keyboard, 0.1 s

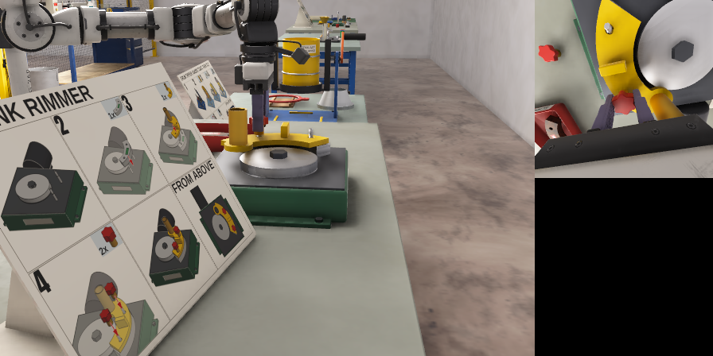R -17 251 1131, 0 100 0, -10 0 -99, 32. Base. Camera 369, 0 31 95, 100 1 0

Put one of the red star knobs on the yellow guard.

> s1 e11 x10
